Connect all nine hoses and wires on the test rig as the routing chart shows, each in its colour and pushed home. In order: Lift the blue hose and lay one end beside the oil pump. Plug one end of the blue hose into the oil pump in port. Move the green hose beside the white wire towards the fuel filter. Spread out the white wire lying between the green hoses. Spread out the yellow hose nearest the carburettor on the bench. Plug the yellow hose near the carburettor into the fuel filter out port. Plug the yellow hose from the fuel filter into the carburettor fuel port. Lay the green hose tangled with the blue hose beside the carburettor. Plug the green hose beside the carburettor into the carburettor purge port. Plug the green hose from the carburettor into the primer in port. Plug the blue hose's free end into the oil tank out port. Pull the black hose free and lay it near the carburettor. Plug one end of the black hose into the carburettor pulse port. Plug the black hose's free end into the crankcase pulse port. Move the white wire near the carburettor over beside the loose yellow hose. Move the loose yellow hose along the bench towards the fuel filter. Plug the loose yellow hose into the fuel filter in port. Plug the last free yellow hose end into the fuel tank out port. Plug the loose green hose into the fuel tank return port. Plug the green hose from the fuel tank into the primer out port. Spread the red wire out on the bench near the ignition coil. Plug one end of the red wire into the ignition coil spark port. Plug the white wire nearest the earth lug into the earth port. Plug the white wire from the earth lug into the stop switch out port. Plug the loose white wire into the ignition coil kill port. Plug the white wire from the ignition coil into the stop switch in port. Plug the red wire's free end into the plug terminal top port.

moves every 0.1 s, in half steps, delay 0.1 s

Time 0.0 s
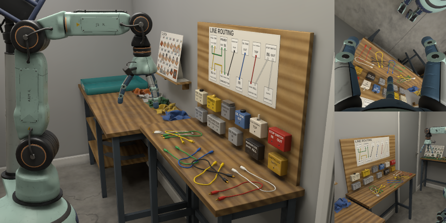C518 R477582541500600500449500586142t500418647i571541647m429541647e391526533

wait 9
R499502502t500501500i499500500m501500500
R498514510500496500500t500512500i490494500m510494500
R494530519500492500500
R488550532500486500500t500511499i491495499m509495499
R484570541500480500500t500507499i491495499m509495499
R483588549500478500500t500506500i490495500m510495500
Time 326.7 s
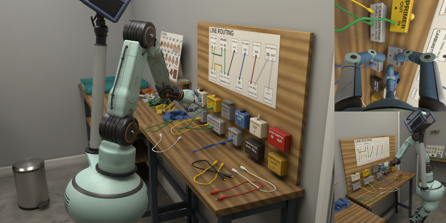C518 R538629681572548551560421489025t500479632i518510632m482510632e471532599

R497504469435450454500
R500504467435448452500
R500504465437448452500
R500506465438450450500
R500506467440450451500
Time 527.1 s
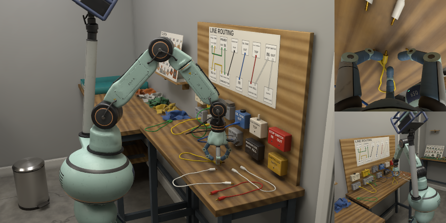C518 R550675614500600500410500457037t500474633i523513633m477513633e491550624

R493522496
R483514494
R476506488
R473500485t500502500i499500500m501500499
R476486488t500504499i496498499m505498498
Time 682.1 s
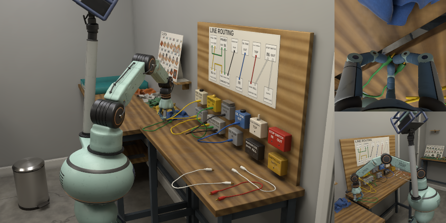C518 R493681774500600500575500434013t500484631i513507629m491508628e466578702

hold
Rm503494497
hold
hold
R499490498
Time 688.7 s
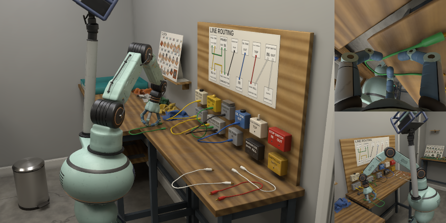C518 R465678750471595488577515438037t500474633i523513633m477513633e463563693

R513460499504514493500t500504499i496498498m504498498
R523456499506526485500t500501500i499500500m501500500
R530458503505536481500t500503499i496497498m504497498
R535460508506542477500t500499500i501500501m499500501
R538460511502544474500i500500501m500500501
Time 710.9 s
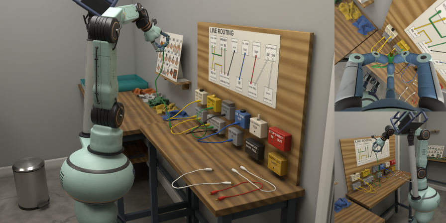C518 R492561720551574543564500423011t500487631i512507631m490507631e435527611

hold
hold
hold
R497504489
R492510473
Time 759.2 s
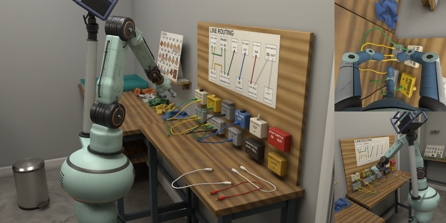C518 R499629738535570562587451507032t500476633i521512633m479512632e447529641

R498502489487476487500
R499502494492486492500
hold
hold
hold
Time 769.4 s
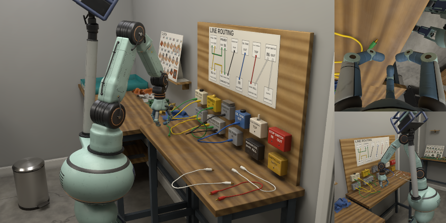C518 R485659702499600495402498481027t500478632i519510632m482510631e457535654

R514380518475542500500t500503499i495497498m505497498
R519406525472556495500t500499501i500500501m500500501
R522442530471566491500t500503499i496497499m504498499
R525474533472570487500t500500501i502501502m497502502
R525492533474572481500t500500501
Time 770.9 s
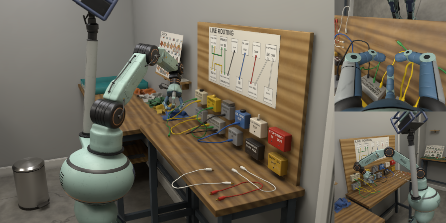C518 R503646722490579439498561579025t500480633i517510633m482510632e471564689

R502580507494510490500
R501550502497506495500
R500526500
hold
hold
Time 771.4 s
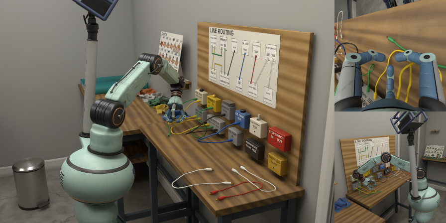C518 R504665724489575435512566575025t500480633i517510633m482510632e475577696

hold
hold
R495506488500498500500
R490512475500496500500
R483516459500494500500
R480520448500492500500
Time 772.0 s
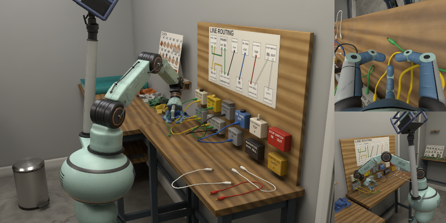C518 R503666722490576435511565575025t500480633i517510633m482510632e474575695

R477524441500492500500
R477526441500492500500
R480528454500494500500
R487530470
R495530486500498500500
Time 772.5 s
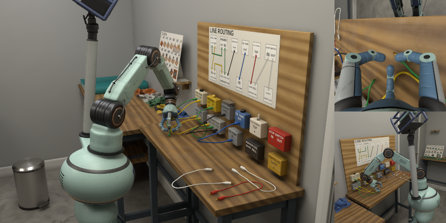C518 R498672708495576435506565575025t500480633i517510633m482510632e472566690

R499526498
R491516502500502500500
R485506504500506500500
R480500507500506500500
R478500507500506500500
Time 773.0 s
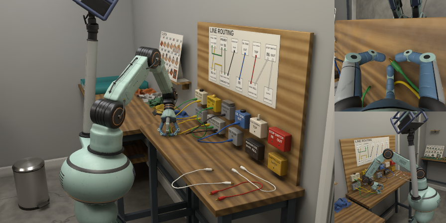C518 R495678705494576435507565575025t500480633i517510633m482510632e473568692

R478500505500508500500
R479500503500508500500
R479500503500506500500
R477502503500506500500
R477502501500506500500
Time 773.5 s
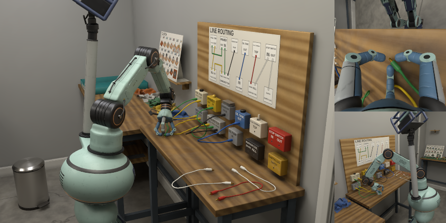C518 R489678707491576435511566575025t500480633i517510633m482510632e471568692

R482500500500506500500
R490500500
hold
R500500500
hold
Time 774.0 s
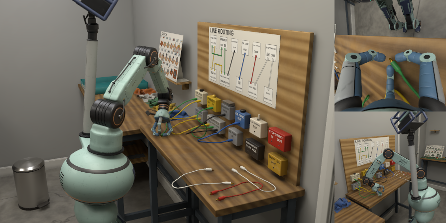C518 R485678707488576436514565574025t500480633i517510633m482510632e470567693

hold
R502500507500508500500
R504500515500516500500
R506502518500520500500
R504502517500518502500
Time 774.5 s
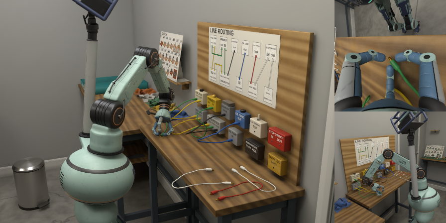C518 R485678709484576436519566573025t500480633i517510633m482510632e471569693

R502500511
hold
hold
hold
hold
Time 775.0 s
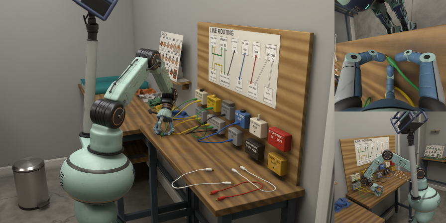C518 R485679711479575438524566571025t500480633i517510633m482510632e473571693

R502502500500504498500
R504506501500506498500
R506508501500506500500
R504508501500506500500
Ri499503500
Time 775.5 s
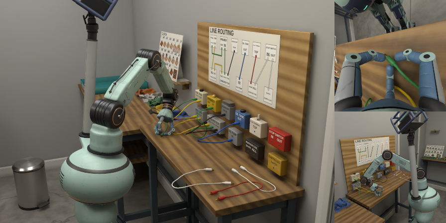C518 R486679711477576439527565571023t500480633i518508632m484509631e473571693

R502506499t500505500i495501500m503500502
Ri495500501m503499502
Rt500505500
Rt500504500i495500500m504499500
Rt500504500i494499500m505499500
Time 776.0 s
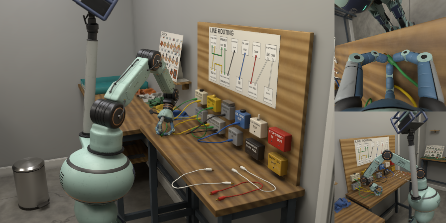C518 R486679711477576439528565571016t500485633i515506633m486507632e474571693

Rt500500499i497501499m502501499
Rt500502498i495499497m505499497
Rt500504496i491497493m509497493
Rt500507495i489496492m511495492
Rt500505497
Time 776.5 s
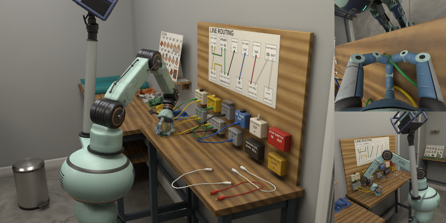C518 R486679711477576439528565571009t500489630i512504632m488505632e474571693

hold
Rt500503499m511496492
Ri488496492
R500502500493500504500m512496492
R498500500484500506500
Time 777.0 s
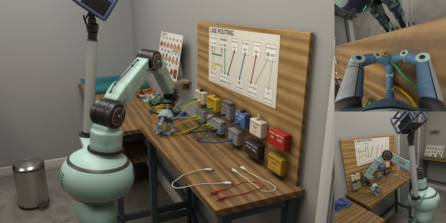C518 R486679711476575439528566570008t500490629i512504632m488505632e474572693

R498500500480500507500
R500498498477500509500
R500498500477500509500
R500496500480500507500
R500492500486500505500
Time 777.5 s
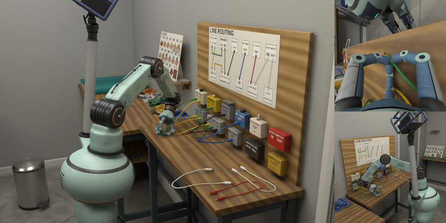C518 R486678711471561426522579557008t500490629i512504632m488505632e476581698

R500490500496500501500t500502500m512497491
R500482500502500499500i488496491
R500476500507500498500
R500476498509500498500
R500478500509500498500i487497491m513497491
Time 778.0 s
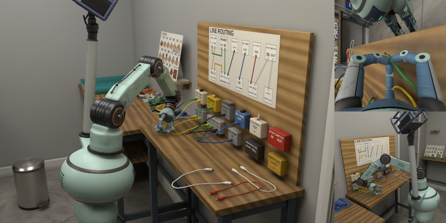C518 R486674711471561426522580556008t500490629i512504632m488505632e475581698

R500484500
R500490500t500501500
hold
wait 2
Rt500501501
R500496498500496500500
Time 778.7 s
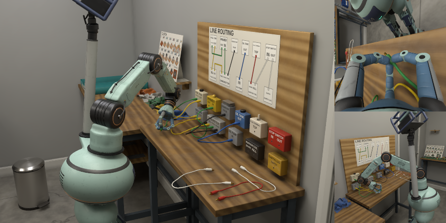C518 R486671711472563428523578559008t500490629i512505632m488505632e474576696

R498488489500490500500i487497490
R499478479500482500500
R499470469498474500500i486497490
R503462462498464500500
R508456457496456501500
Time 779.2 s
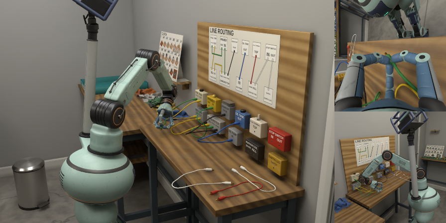C518 R486667706482563424515578561008t500490630i512505632m488505632e471570694

R514452458496452501500m514497490
R521454464496450499500
R528456470498450500500
R534460477498450500500
R543462486498450500500
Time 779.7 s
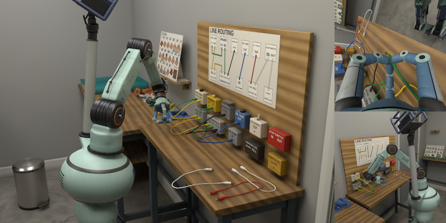C518 R492654696516561422488579560008t500490631i512505632m488506632e462555686

R547464493499448498500
R550468498499448498500
R553470502499448498500
R553474509499450498500
R552478515500450500500
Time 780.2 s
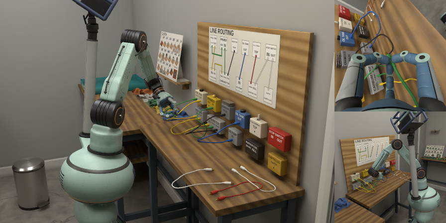C518 R505646694548560436465580548008t500490631i512505632m488506632e457545675

R552482523500450500500
R554488532500448498500
R557494538500448498500
R555496544500450498500
R557496547500450498500
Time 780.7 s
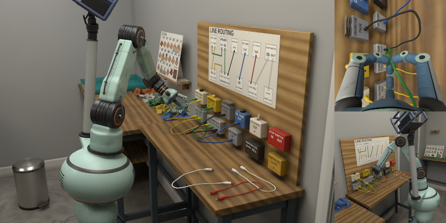C518 R521641702574559468446581524008t500490631i511505631m489506631e456540667

R556500549502448499500
R550504547502448499500
R543508545501450496500
R537510542501454494500i488496491
R536512538501462494500m513497491
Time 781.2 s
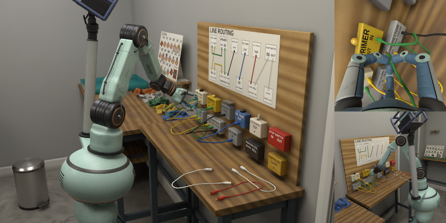C518 R536641716582558504443582497008t500490631i511505631m489506631e460539663

R534510529503474497500
R530506520502488499500
R522502510502496499500t500502499
hold
R504500501
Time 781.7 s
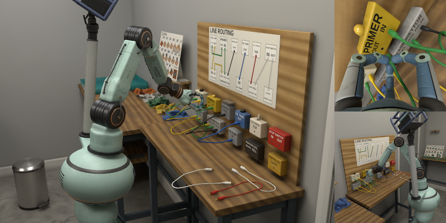C518 R544643723581555521447584486008t500489631i511505631m489506632e464541663

hold
hold
hold
hold
hold
R504500499501496494500
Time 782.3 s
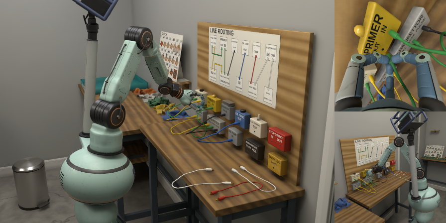C518 R544643723581555522447584487008t500489631i511505631m489506632e465541663

R508498500502494490500
R510498500503494488500
R510498500502494490500
R508500502501496494500
R503502503t500507495i488494492m512494492
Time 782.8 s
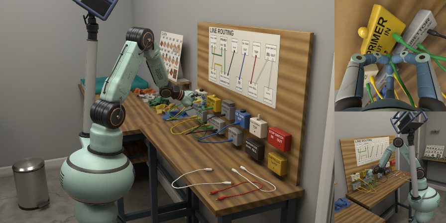C518 R547643724584548526454588486008t500489631i511505631m489506632e466542664

R503502505
R503502505
R503502503t500506496i488494492
R503502503
R504498501501498496500
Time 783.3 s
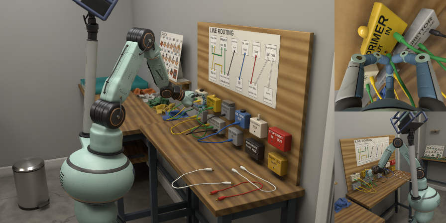C518 R547643724584547527455588486008t500490631i511506632m489505632e467543665

R504496499501498494500
R507496498504498493500
R507496498504500493500
hold
hold
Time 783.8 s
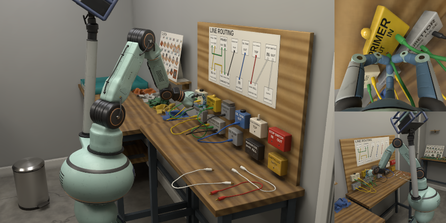C518 R548642724586543528459590487007t500491630i511506632m489506632e468544665

hold
hold
hold
hold
hold
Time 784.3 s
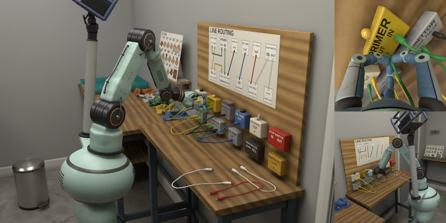C518 R548642724586542528460591487007t500491630i511505632m488506632e468544666

hold
R504498501500498498500t500510494i482491485m519490485
Rt500515489i476487477m524487477
R506500501i475487476m525487476
R506500501500498498500t500515488
R508498502i475486475
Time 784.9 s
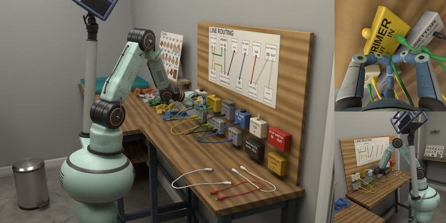C518 R548642724586542529460591487006t500492630i511506633m488506633e468544666

R508498502m526486475
R508498502
R509500504
R511500505
R512500503
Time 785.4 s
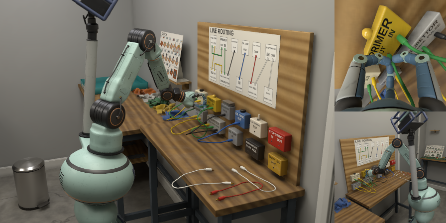C518 R549642725586541529461591487006t500494628i511507633m489507634e468544666

R512500501
R514498501t500512492
R515494499
R514492501
R513492505
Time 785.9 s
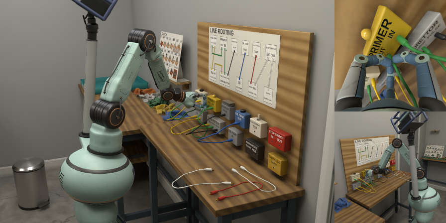C518 R549642725586542529461591486005t500496626i511508633m488507634e469544666

R515492508
R515494508t500509494i474484473m526484472
R513498505
hold
hold
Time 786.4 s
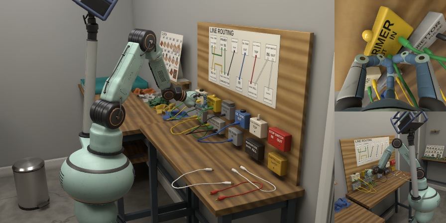C518 R550642725586542529460591487004t500497626i511508634m488508634e469545666

hold
R502496499
R495498497
R495498497
hold
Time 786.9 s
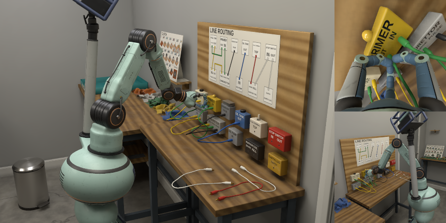C518 R550642725586541529461591487004t500497626i511507634m488507635e469544666

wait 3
Rt500508495i476486475m525486475
R496496499t500498501i488492487m513492487
R496484499t500485506i503501496m498501496
R493470496t500481507i508505498m492505498
R487456495500498502500t500483505i509506499m491506498
